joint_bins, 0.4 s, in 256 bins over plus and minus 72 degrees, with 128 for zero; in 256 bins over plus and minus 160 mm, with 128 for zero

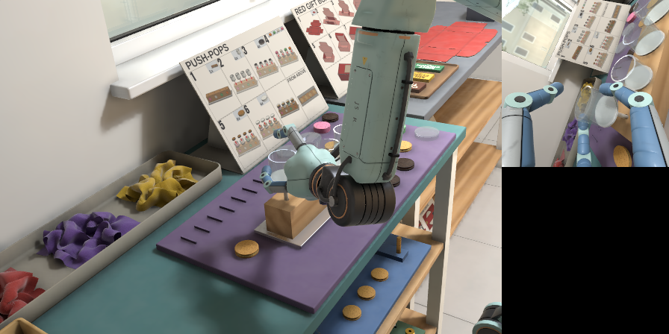R joints -59 49 113 -90 86 -14, 409 264 174, 85 -49 -18, -15 10 -98, 61, tips 0 -45 147, 32 14 147, -32 14 147. Torso joints 280. Base. Camera -99 985 651, 55 -68 -48, -81 -58 -10

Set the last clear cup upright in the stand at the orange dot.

129 133 126 127 128 131 83 128 128 128 128 128 128 128 128 128 128 128 128 128
